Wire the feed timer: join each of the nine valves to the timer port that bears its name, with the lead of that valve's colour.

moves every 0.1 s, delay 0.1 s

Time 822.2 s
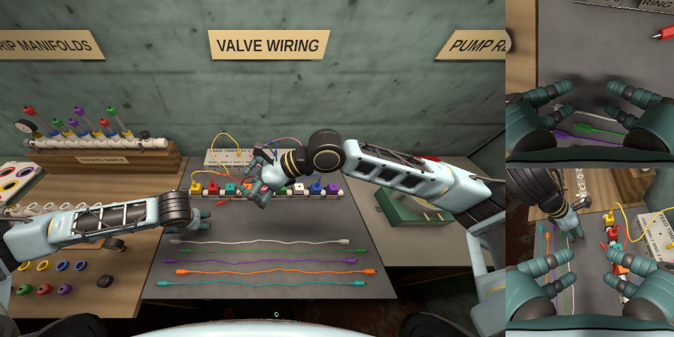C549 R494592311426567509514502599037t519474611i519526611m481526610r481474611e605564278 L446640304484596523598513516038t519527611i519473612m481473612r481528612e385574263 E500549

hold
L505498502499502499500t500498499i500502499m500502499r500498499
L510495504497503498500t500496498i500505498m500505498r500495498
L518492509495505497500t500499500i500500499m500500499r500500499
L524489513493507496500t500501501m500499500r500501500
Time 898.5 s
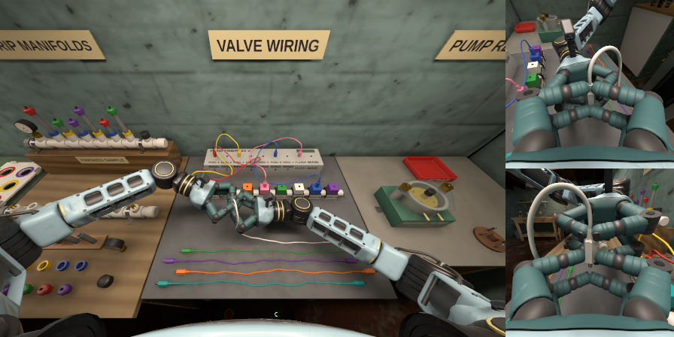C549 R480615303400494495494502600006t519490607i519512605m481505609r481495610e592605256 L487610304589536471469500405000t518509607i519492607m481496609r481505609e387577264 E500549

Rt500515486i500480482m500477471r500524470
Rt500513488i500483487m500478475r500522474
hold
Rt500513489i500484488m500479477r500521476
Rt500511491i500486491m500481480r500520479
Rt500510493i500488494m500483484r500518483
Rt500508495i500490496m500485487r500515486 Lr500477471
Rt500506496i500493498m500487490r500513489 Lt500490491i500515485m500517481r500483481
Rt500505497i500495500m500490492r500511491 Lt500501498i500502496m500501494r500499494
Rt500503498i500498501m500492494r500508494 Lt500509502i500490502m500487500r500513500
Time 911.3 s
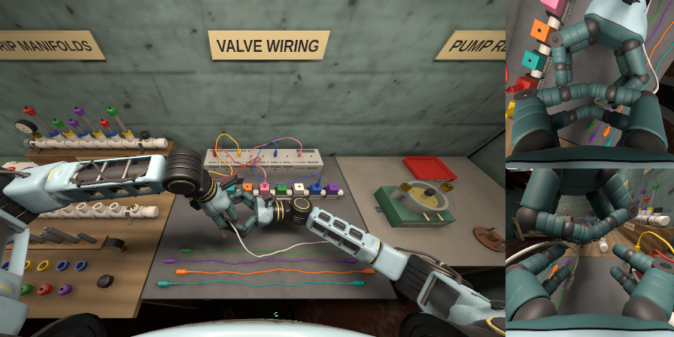C549 R480615303400494494494502600063t519460623i519539623m481540623r481461624e592605256 L481611303525596513543501410000t518505605i519492603m481494608r481505607e393559278 E500549

Lm500498500r500502500
Lt500498499i500502499m500505495r500495495
R502500499 Lt500499502i500499503m500497502r500503502
R505500499 Li500500503m500497502
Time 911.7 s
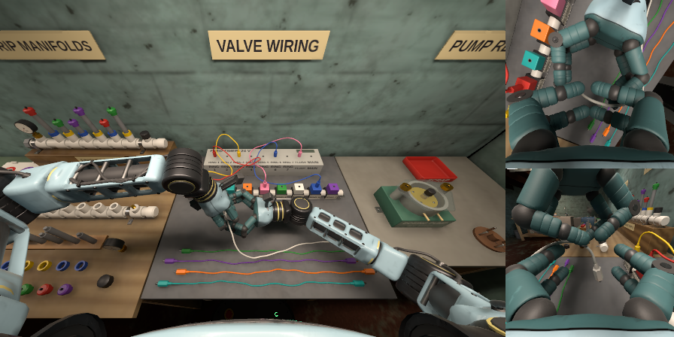C549 R480615303400494494494502600064t519460623i519540624m481540623r481460624e592605256 L481611303525596513543501410002t518507607i519488606m481493607r481506606e393559279 E500549

R509500500 Lt500499502i500500503
R512500500 Lt500498501i500502502m500500501r500501502
R514499501 Li500503500
R516499503 Lt500498500i500504500m500502500r500498500
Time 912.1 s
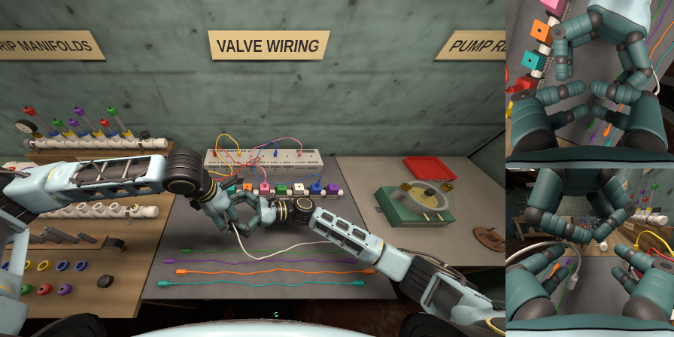C549 R484615304400494494494502600064t519460623i519540624m481540623r481460624e594604255 L481611303525596513543501410001t518506609i519489609m481491609r481509609e393559278 E500549

R517498504 Li500504500m500497500r500502500
R519498504 Li500504500m500497500
R523496504 Li500505500m500498500r500502500
R528494503 Lt500496496i500506495m500507495r500493495
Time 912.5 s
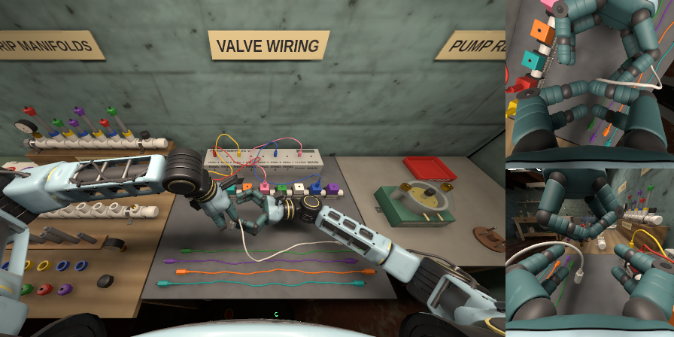C549 R490615305400494494494502600064t519460623i519540624m481540623r481460624e597602254 L481611303525596513543501410000t519505610i519492610m481489609r481511609e393559278 E500549

R532493503 Lt500498498i500501498m500503498r500497498
R533493502e514493489 Lm500503499
R529494502e511495490 Lr500500501
R522495501 Lt500499500
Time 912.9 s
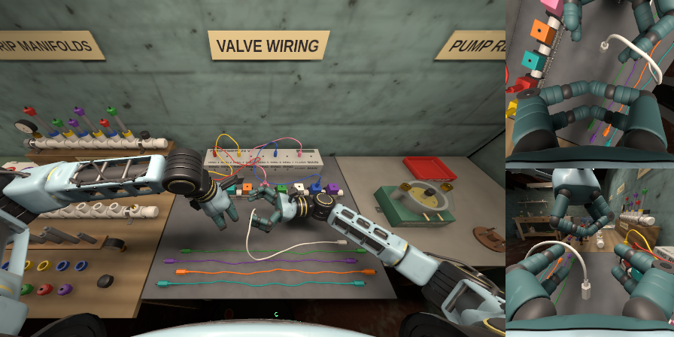C549 R500613306400494495494502600064t519460623i519540624m481540623r481460624e601600251 L481611303525596513543501410000t519505608i519492609m481493607r481508607e392559278 E500549

R513497500 Lr500499500
hold
Lt500499499m500501500
Lr500499500
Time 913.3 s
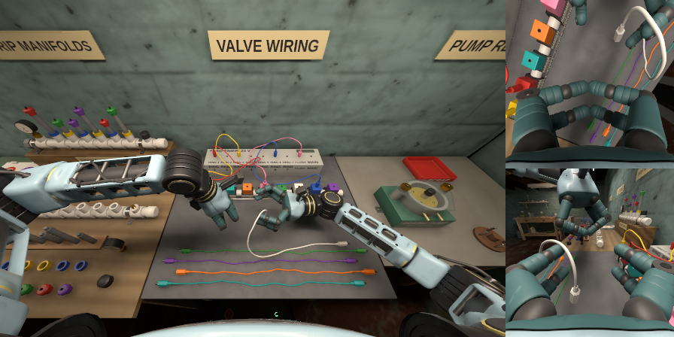C549 R503612307400494494494502600064t519460623i519540624m481540623r481460624e603599250 L481611303525596513543501410000t519505609i519492609m481493608r481507608e392559279 E500549

hold
hold
hold
Lr500499499
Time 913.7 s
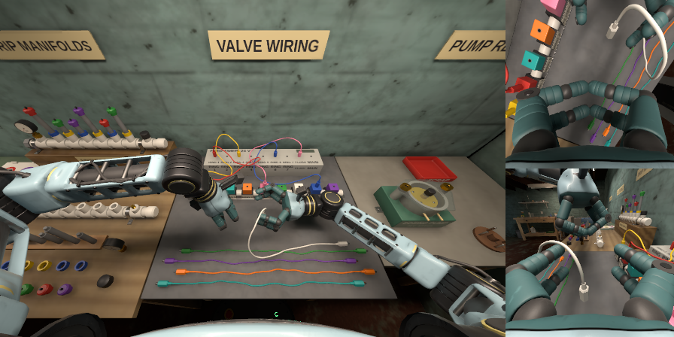C549 R503612307400494494494502600064t519460623i519540624m481540623r481460624e603599250 L481611303525596513543501410000t519505609i519492609m481493608r481507608e392559279 E500549

hold
hold
hold
hold
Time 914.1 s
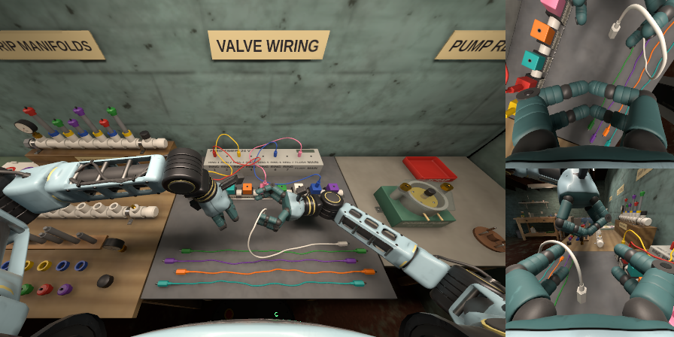C549 R503612307400494494494502600064t519460623i519540624m481540623r481460624e603599250 L481611303525596513543501410000t519505609i519492609m481493608r481507608e392559279 E500549

hold
R500498499 L500499499501501497500
R500496499500500501500 L501499499502502494500t500502500i500499499m500499500r500501500
R500493499500500502500 L501499499502504489500t500508501i500494500m500494501r500506501
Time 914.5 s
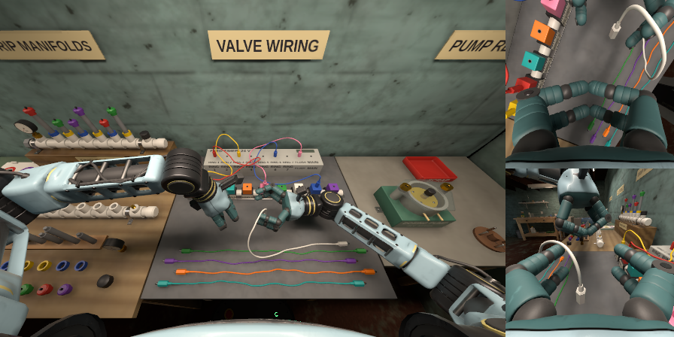C549 R503612307400494494494502600064t519460623i519540624m481540623r481460624e603599250 L481611303528595513543500410000t519505609i519491609m481493608r481507608e391559277 E500549

R499491499500500503500 L502498499503505484500t500513501i500490501m500489501r500510501
R499489499500500504500 L502498499504506480500t500513500i500490501m500489501r500511501
R499488498500500504500e496505497 L503497500505506478500t500508499i500494500
R499487498500500504500e495506496 L503498499506507477500t500503500i500497500
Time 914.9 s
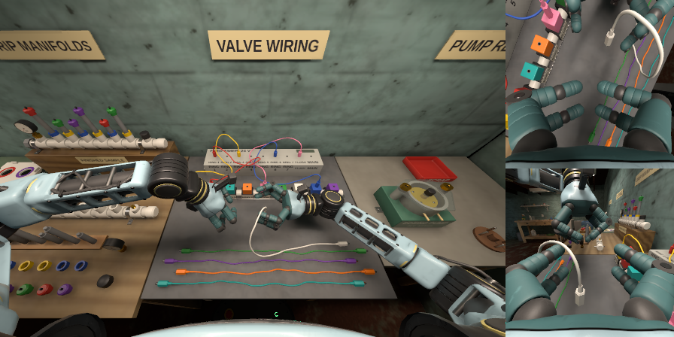C549 R503609307401490494494502600064t519460623i519540624m481540623r481460624e603600249 L482611303546587514537496407021t519519609i519482609m481482609r481517609e385561269 E500549

R499486499500500505500e494507495 L503498499506507476500
R499486499500500505500 L503498499506507476500
R499487499500500505500 L504498500505507476500
R499487499500500505500 L504498501505507476500
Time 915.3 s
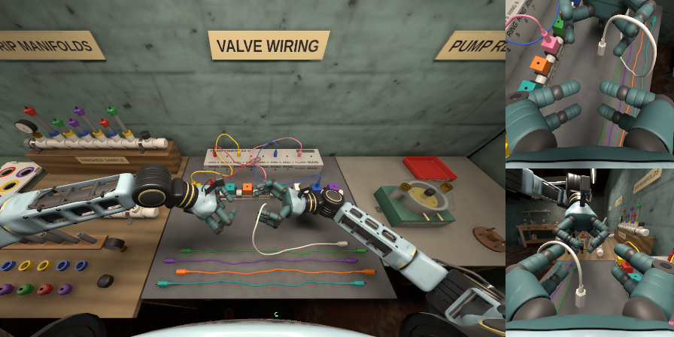C549 R503604307401485494494501600064t519460623i519540624m481540623r481460624e601601248 L484610303569571514527493404022t519519609i519481609m481481609r481519609e379562259 E500549

R500486499500500505500e495506496 L505499501505507476500
R500486499500500504500e494507495 L507500501506507475500
R500487499499500504500e493507495 L510501501506507476500
R499487499499500504500 L514504502506507476500
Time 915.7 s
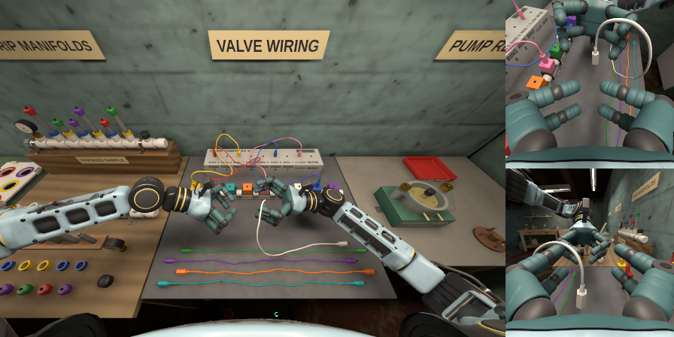C549 R503600306402481494494502600064t519460623i519540624m481540623r481460624e600603247 L487609303586550511517492402022t519519609i519481609m481481609r481519609e378566255 E500549

R499487499500500505500 L517505502506507476500
R499487499500500505500 L520506501506506476500
R500488499500500504500e494506497 L521506501506506476500
R500490499500500503500e493507496 L521506500506506476500
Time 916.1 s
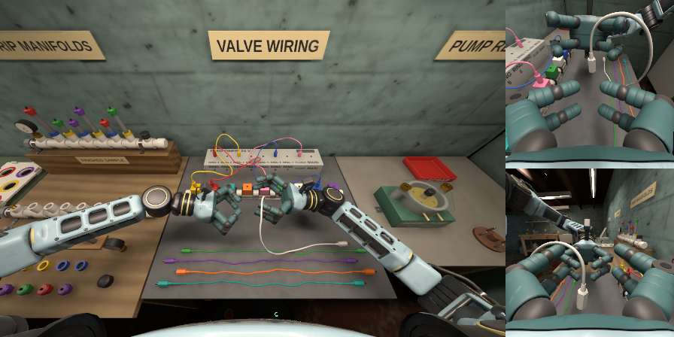C549 R502596307403476494494502600064t519460623i519540624m481540623r481460624e598604246 L493611303597525506507495400022t519519609i519481609m481481609r481519609e382578254 E500549

R500492499500500503500e492507495 L520505500506506478500e527549494
L516504500505504481500e526543492
L512503500503503486500e522533492
hold
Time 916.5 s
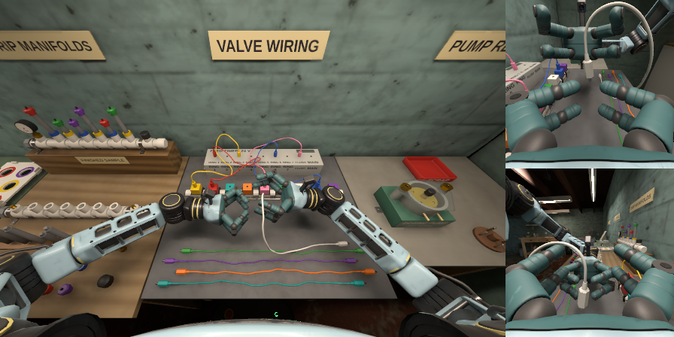C549 R502594307404474494494502600064t519460623i519540624m481540623r481460624e596606245 L499612304600503501501499400022t519519609i519481609m481481609r481519609e390592252 E500549

L504501499501501496500
hold
hold
L500499499
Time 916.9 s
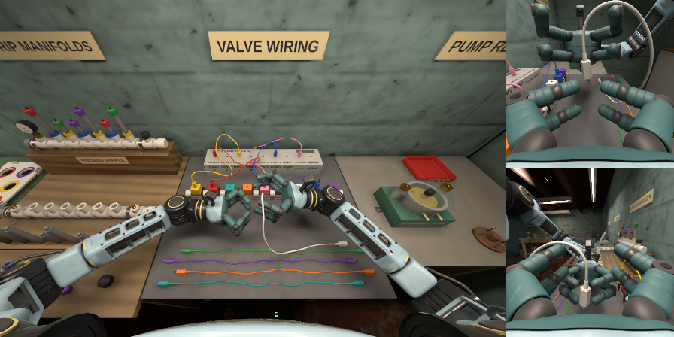C549 R502594307404473495494502600064t519460623i519540624m481540623r481460624e596606245 L499613304600500500500500400022t519519609i519481609m481481609r481519609e391594252 E500549

hold
L500499499500498500500
L502499499499495501500
L504499498497491501500e498504488
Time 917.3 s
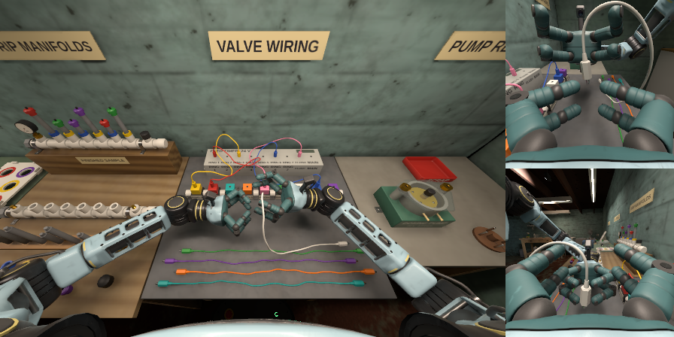C549 R502594307404473495494502600064t519460623i519540624m481540623r481460624e596606245 L500612304600500502502500400022t519519609i519481609m481481609r481519609e391594251 E500549

L507500498496486502500e498506482
L508500497495482503500e498507478
L509499497494479503500
L509498498494479503500
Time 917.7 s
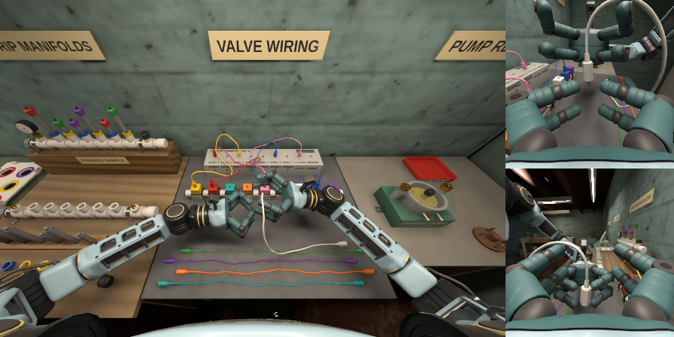C549 R502594307404473494494502600064t519460623i519540624m481540623r481460624e596606245 L502613304598504519519495402022t519519609i519481609m481481609r481519609e390596245 E500549

L509498498495480502500
L509499499496483502500
L510500500497488501500
L510500502
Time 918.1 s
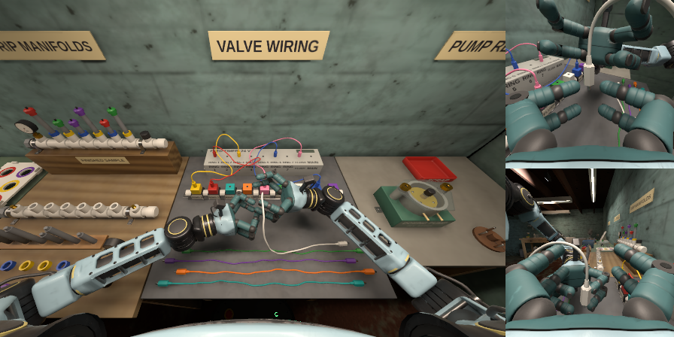C549 R502594307404473494494502600064t519460623i519540624m481540623r481460624e596606245 L505612304592507538538491408022t519519609i519481609m481481609r481519609e390596244 E500549

L511500503
L510500503
L508500503
L506500501
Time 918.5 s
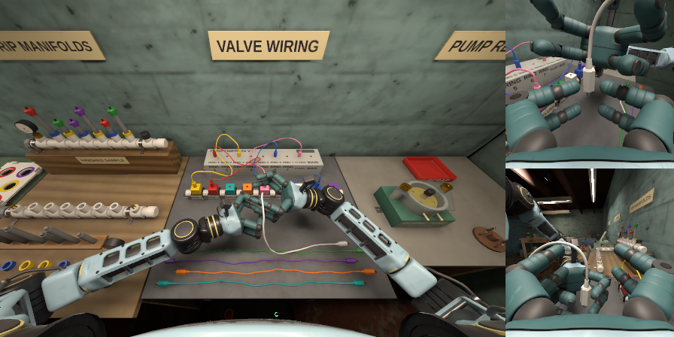C549 R502594307404473495494502600064t519460623i519540624m481540623r481460624e596606245 L508613305592508540540490409022t519519609i519481609m481481609r481519609e392597247 E500549

hold
hold
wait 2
L499499500
L499499500501500500500
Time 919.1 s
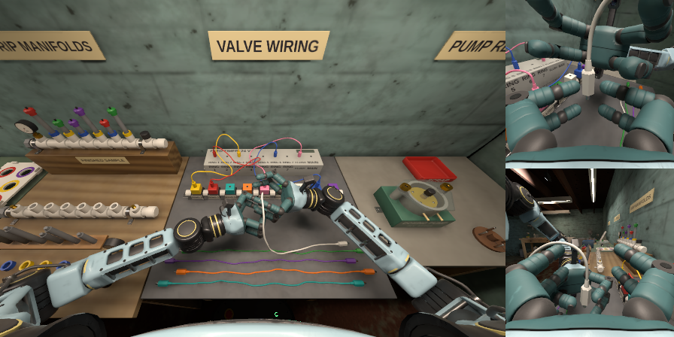C549 R502594307404473495494502600064t519460623i519540624m481540623r481460624e596606245 L509613306592508540540490409022t519519609i519481609m481481609r481519609e392597248 E500549

L498499500
L498500500
L498500500501500500500
hold
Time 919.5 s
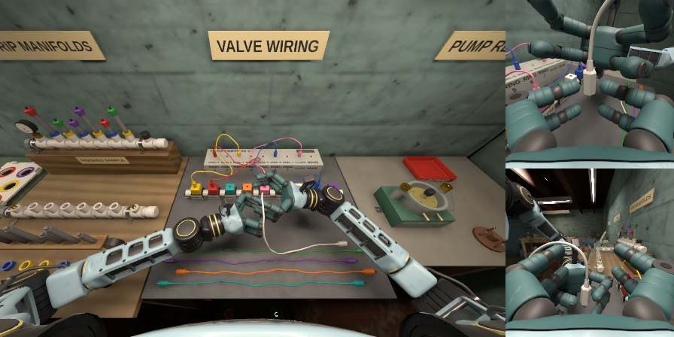C549 R502594307404473495494502600064t519460623i519540624m481540623r481460624e596606245 L508613306592507540540491409022t519519609i519481609m481481609r481519609e392597247 E500549

hold
hold
Lt500495500i500505500m500505500r500495500
hold
Lt500495500i500505500m500505500r500495500
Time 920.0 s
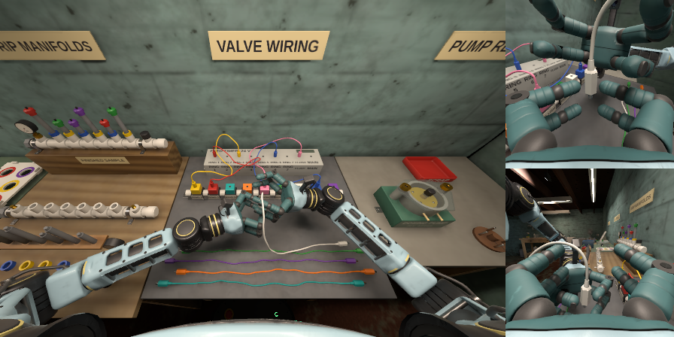C549 R502594307404473495494502600064t519460623i519540624m481540623r481460624e596606245 L508613306592507540540491409016t519516610i519484609m481484609r481516609e392597247 E500549

Lt500495500i500505500m500505500r500495500
Lt500495500i500505500m500505500r500495500
Lt500500499i500501500m500505500r500495500
Li500500499m500505500r500495500
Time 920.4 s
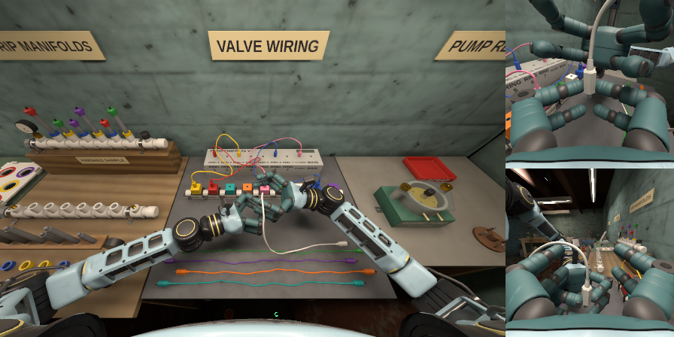C549 R502594307404473495494502600064t519460623i519540624m481540623r481460624e596606245 L508613306592507540540491409010t519512610i519487610m481489609r481511609e392597247 E500549

Lt500501499m500505500r500495500
Lm500505500r500495500
Lt500496498i500507496m500505496r500495496
Lt500489491i500517487m500514486r500486486
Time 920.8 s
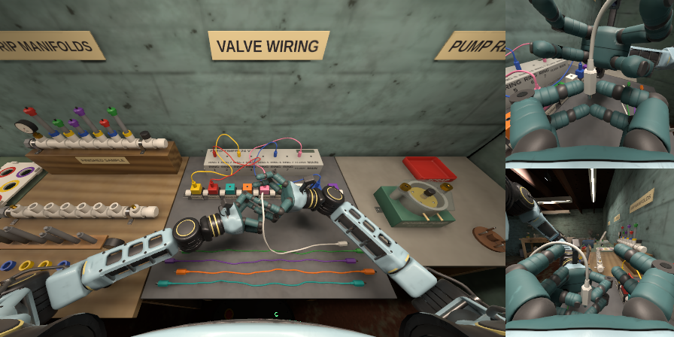C549 R502594307404473495494502600064t519460623i519540624m481540623r481460624e596606245 L508613306592507540540491409010t519513609i519487609m481493610r481507609e392597247 E500549

Lt500484484i500524476m500520475r500480475
Lt500483483i500524474m500521474r500479474
Lt500484486m500520477r500480477
hold
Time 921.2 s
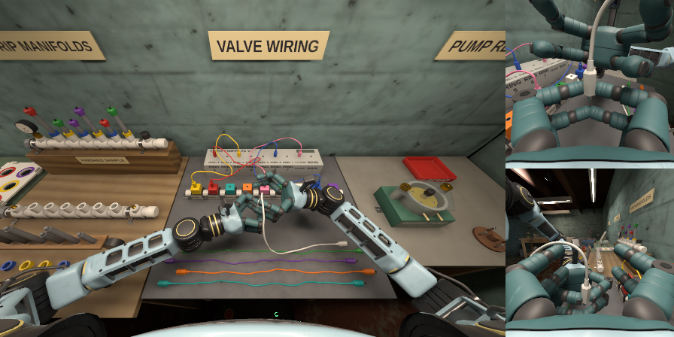C549 R502594307404473495494502600064t519460623i519540624m481540623r481460624e596606245 L508613306592507540540491409005t519511606i519489608m481496606r481504606e392597247 E500549

Lt500485488
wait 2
Rt500513488i500487487m500486487r500513487
Rt500514487
Ri500488488m500488488r500512488
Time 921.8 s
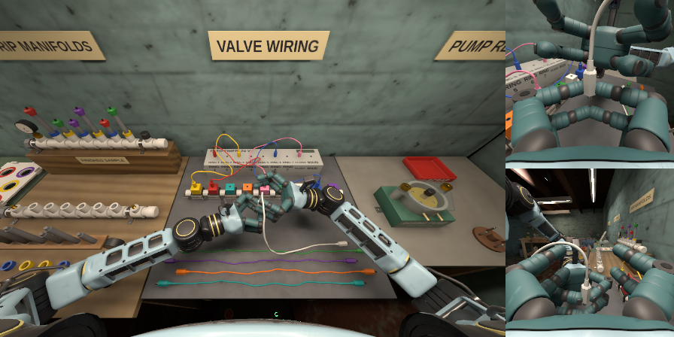C549 R502594307404473495494502600045t519470615i519531616m481531616r481469616e596606245 L508613306592507540540491409005t519511606i519489608m481496606r481504606e392597247 E500549

Rt500508494i500492493m500492493r500508493
Rt500508498i500492497m500492497r500508497
Rt500503499i500497499m500496499r500504499
Rt500510494i500486491m500485491r500515491
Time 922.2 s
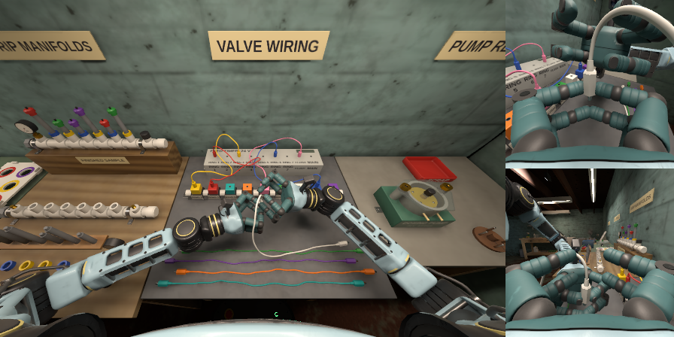C549 R502594307404473495494502600027t519479610i519522610m481522610r481478610e596606245 L508613306592507540540491409005t519511606i519489608m481496606r481504606e392597247 E500549

Rt500504498i500493497m500494497r500506497
Rt500509495i500486492m500487492r500513492
Rt500498502i500504503m500504503r500496503
Rm500505504
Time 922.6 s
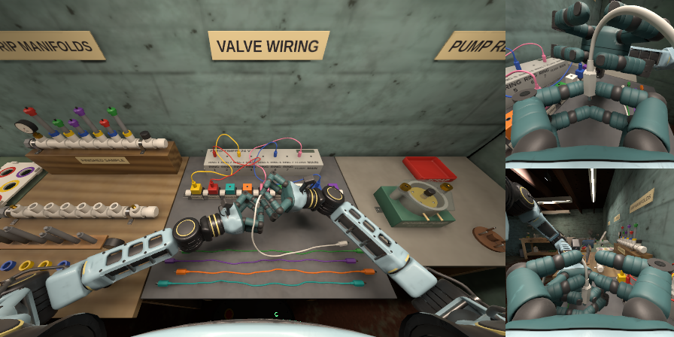C549 R502594307404473495494502600010t519485606i519511604m481512604r481488604e596606245 L508613306592507540540491409005t519511606i519489608m481496606r481504606e392597247 E500549

Rr500492505
hold
Rm500502501r500498501
hold
hold
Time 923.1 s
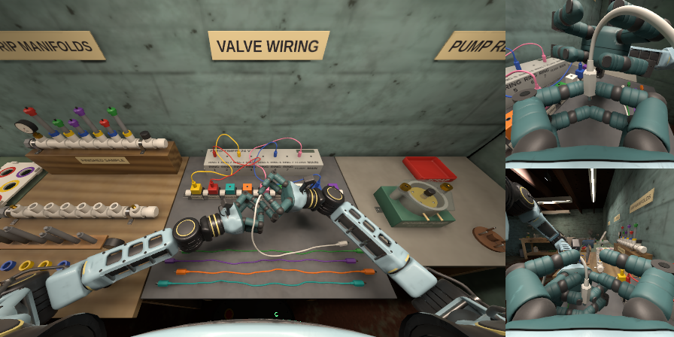C549 R502594307404473495494502600022t519481609i519519609m481519609r481481609e596606245 L508613306592507540540491409005t519511606i519489608m481496606r481504606e392597247 E500549

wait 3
Lt500485489i500523473
R500500499500500499500
R500500499500500498500
R500502499501499494500
R501504499502498488500
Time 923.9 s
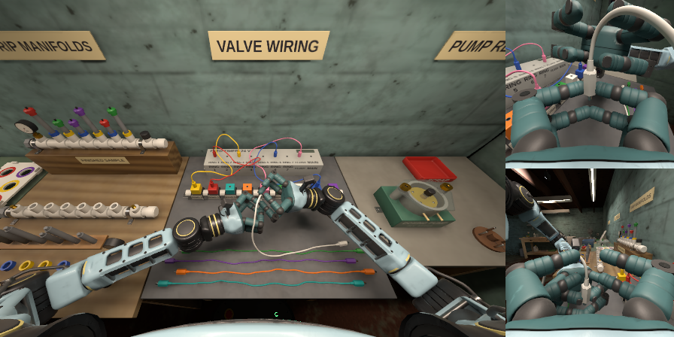C549 R502594307403476494494502600022t519481609i519519609m481519609r481481609e597606245 L508613306592507540540491409005t519511606i519489608m481496606r481504606e392597247 E500549

R502505499503497482500
R503506499503496478500
R503507498504495476500
R503508498504495476500
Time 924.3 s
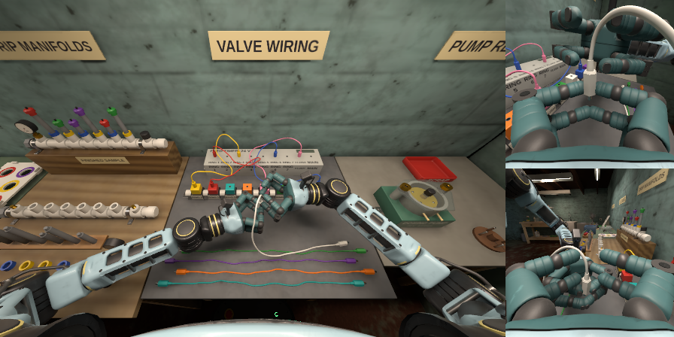C549 R502597306401497490490500599022t519481609i519519609m481519609r481481609e602599250 L508613306592507540540491409005t519511606i519489608m481496606r481504606e392597247 E500549

R503508498504495475500
R503508499504495475500
R502508499504495475500
R502508499504496475500
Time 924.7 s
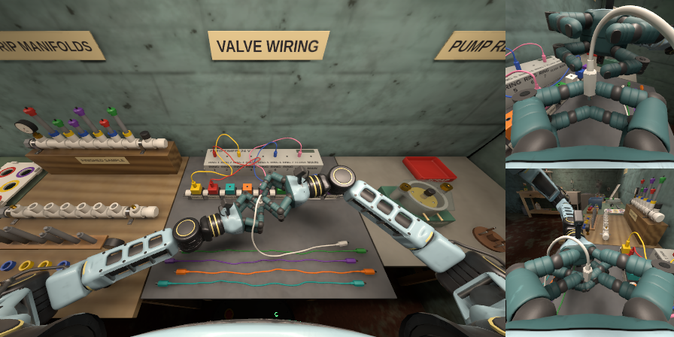C549 R503600306404524485484499599022t519481609i519519609m481519609r481481609e606592257 L508613306592507540540491409005t519511606i519489608m481496606r481504606e392597247 E500549

R502508499504495475500
R502508499504495475500
R502508499504495475500
R502508498504495475500
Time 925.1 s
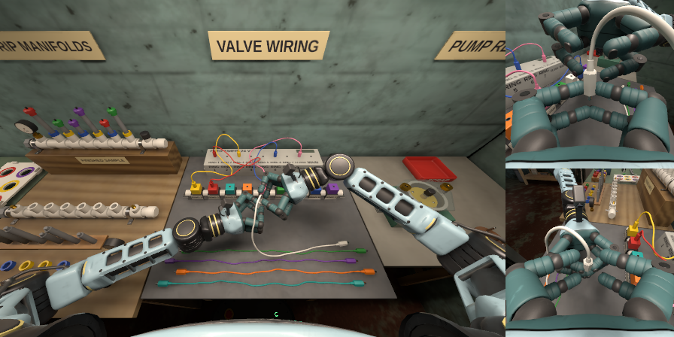C549 R504604306416550481478500598022t519481609i519519609m481519609r481481609e606586264 L508613306592507540540491409005t519511606i519489608m481496606r481504606e392597247 E500549

R502507498504495475500
R501507498504495475500
R502506499504496475500
R502505499504496475500
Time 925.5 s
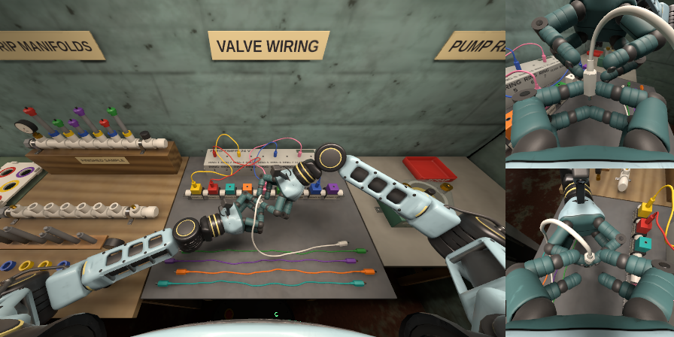C549 R505607305433572479473503596022t519481609i519519609m481519609r481481609e602582272 L508613306592507540540491409005t519511606i519489608m481496606r481504606e392597247 E500549

R503503499504495475500
R503502499504495475500
R503501500504495477500
R502501500503496481500
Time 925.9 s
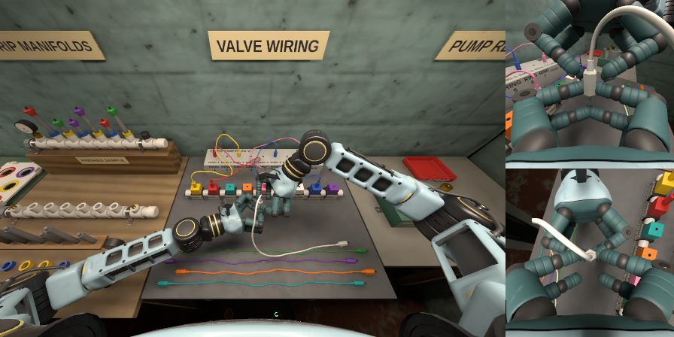C549 R507608305456588480470507595022t519481609i519519609m481519609r481481609e596578281 L508613306592507540540491409005t519511606i519489608m481496606r481504606e392597247 E500549

R501501499502498486500
R501500499
R501500499501499496500
hold
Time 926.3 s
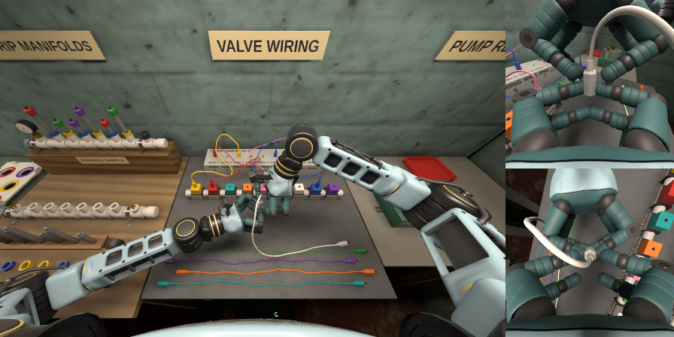C549 R507609305468593481469509595022t519481609i519519609m481519609r481481609e592575284 L508613306592507540540491409005t519511606i519489608m481496606r481504606e392597247 E500549

hold
Li500523472
Rt500505500i500495500m500495500r500505500
hold
Rm500495500r500505500
